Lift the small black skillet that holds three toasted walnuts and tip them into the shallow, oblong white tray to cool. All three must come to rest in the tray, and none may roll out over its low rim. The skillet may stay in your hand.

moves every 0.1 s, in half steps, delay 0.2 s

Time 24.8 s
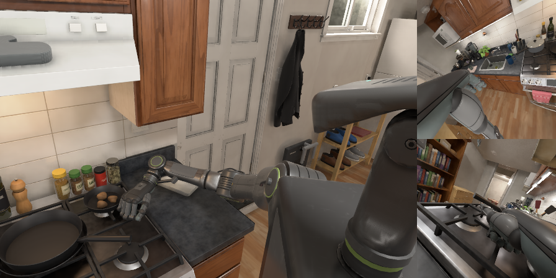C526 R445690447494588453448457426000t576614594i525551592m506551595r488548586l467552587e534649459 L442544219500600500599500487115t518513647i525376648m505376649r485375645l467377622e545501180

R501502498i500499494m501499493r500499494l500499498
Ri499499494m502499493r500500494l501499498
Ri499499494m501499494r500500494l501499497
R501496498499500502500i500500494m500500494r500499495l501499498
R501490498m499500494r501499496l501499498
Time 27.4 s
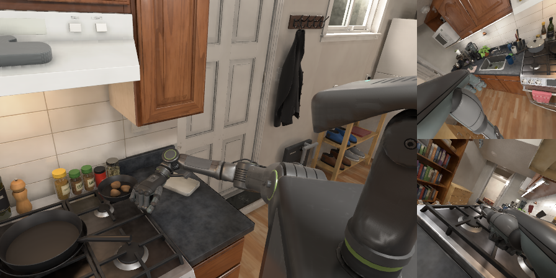C526 R457683455485589457445456429000t576614594i525550575m506547574r488544567l469549584e552640467 L442544219500600500599500487115t518513647i525376648m505376649r485375645l467377622e545501180

R585498557503516504500
R585500557501516503500
R587502558504516502500
R586504560504516502500
R584508559504516502500
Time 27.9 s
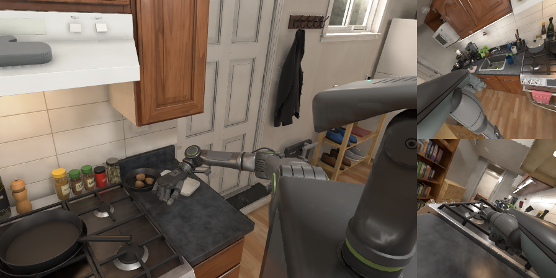C526 R475684468480589459437456436000t576614594i525550575m506547574r488544567l469549584e569629471 L442544219500600500599500487115t518513647i525376648m505376649r485375645l467377622e545501180

R583510561504516502500
R583512561504514500500
R583514561506514501500
R583514561506514501500
R578514558506514501500
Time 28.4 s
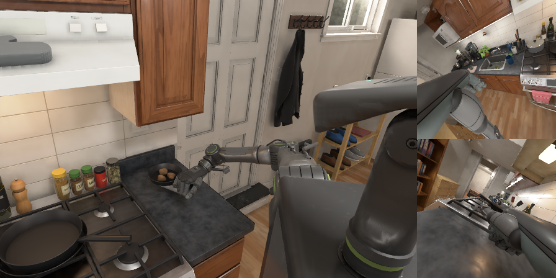C526 R492687482475589462430456443000t576614594i525550575m506547574r488544567l469549584e581621472 L442544219500600500599500487115t518513647i525376648m505376649r485375645l467377622e545501180

R570512552506514501500
R557508543504512500500
R543504531504508502500
R528502519
R516500508504502502500
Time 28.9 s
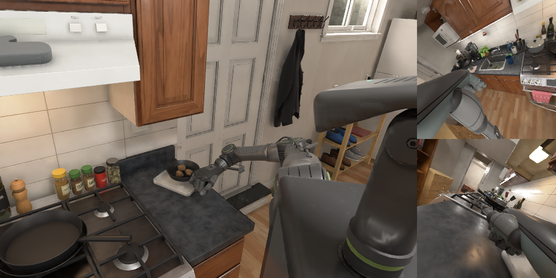C526 R505690493472589465425457450000t576614594i525550575m506547573r488544567l469549584e586618472 L442544219500600500599500487115t518513647i525376648m505376649r485375645l467377622e545501180

hold
R503496499504500500500
hold
R501494498
hold
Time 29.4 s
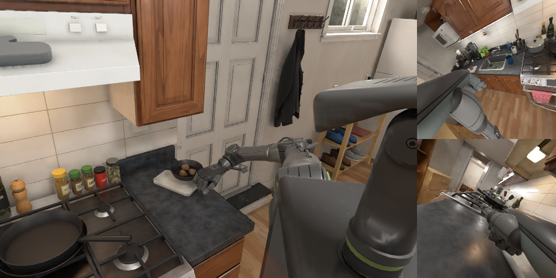C526 R507691494472590465424457450000t576614594i525550575m506547573r488544567l469549584e586618471 L442544219500600500599500487115t518513647i525376648m505376649r485375645l467377622e545501180

hold
hold
R501494498
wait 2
R508492502509498496500
R514488507514498489500
R520484513518496482500
R526484516522496475500
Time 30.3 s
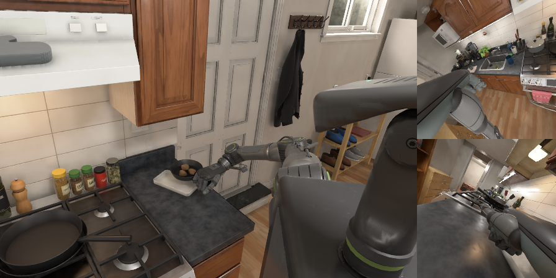C526 R508690495476592469423463448000t576614594i525550575m506547573r488544567l469549584e587616472 L442544219500600500599500487115t518513647i525376648m505376649r485375645l467377622e545501180

R528482516525498473500
R526480516527498469500
R524478515529500470500
R521478515529502470500
R518478514528504472500
